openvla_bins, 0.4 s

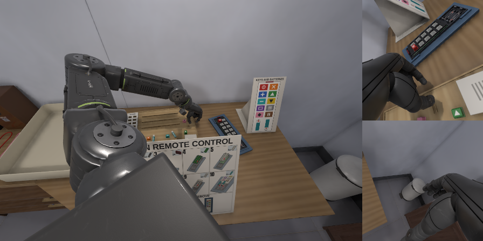R 458 91 210, 0 65 76, 80 -46 39, 81, tips 13 -10 103, 18 89 104, 3 89 105, -11 90 102, -24 88 86. L 61 4 700, -7 72 69, -94 17 -28, 12, tips 12 -22 104, 13 -57 106, 5 -36 63, -8 -33 55, -18 -33 50. Base. Head 53 49. Camera 599, 0 -65 -76

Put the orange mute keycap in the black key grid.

128 128 128 128 128 128 255 128 128 128 128 128 128 128 128 128 128 128 128 128 128 128 56 145 117 137 140 132 39 128 128 128 128 128 128 128 128 128 128 128 128 128 128 128 128 128 128 128 128
